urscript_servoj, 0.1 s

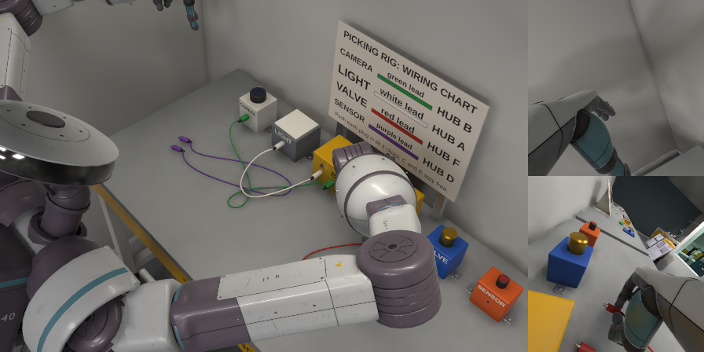R joints 145 42 -127 104 -89 101 -16, 691 -318 41, 1 -1 -100, -32 -95 0, 0, tips 24 43 133, 27 71 135, 9 55 79. L joints 148 58 -104 91 69 -115 112, 757 516 276, 1 0 -100, 0 -100 0, 119, tips 22 14 152, 30 -130 154, 6 -130 154. Torso joints 360. Base. Camera -36 -740 1209, 44 50 -74, 75 -66 0
servoj([2.5325, 0.7292, -2.2193, 1.8189, -1.5472, 1.7692, -0.2766]) # right
rq_move(255) # right
set_thumb([0.024, 0.043, 0.133]) # right
set_index([0.027, 0.071, 0.135]) # right
set_middle([0.009, 0.055, 0.079]) # right
servoj([2.5865, 1.0152, -1.8141, 1.5799, 1.2016, -2.0003, 1.9472]) # left
rq_move(0) # left
set_thumb([0.022, 0.014, 0.152]) # left
set_index([0.030, -0.130, 0.154]) # left
set_middle([0.006, -0.130, 0.154]) # left
set_torso([0.360])
set_base([0.000, 0.000, 0.0000])

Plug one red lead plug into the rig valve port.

servoj([2.6251, 0.7776, -2.2270, 1.8932, -1.5470, 1.8029, -0.3400]) # right
set_thumb([0.025, 0.050, 0.130]) # right
set_index([0.028, 0.064, 0.131]) # right
set_middle([0.009, 0.056, 0.079]) # right
servoj([2.5884, 1.0152, -1.8135, 1.5810, 1.2015, -2.0020, 1.9474]) # left
